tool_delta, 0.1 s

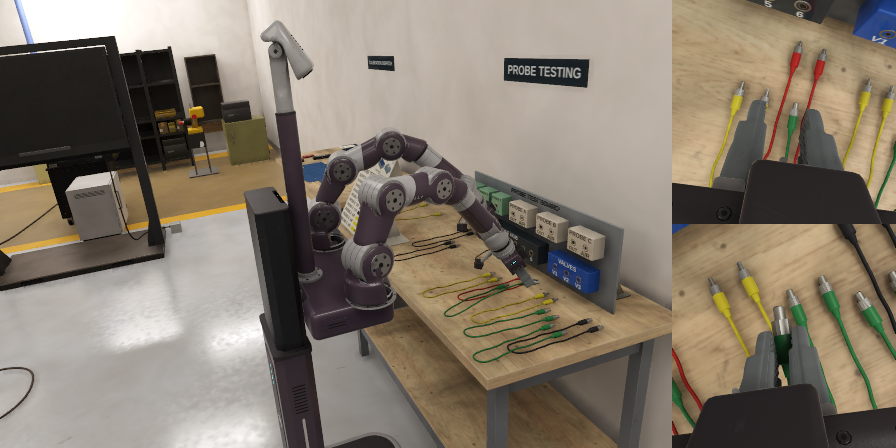R 509 754 1347, 55 84 0, -1 1 -100, 13. L 463 669 1533, 50 84 23, 40 1 -92, 28. Base. Camera 867, -4 35 93, 99 10 0

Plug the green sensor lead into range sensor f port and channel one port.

R514533491494500509487 L464527516500499499500 B500500500
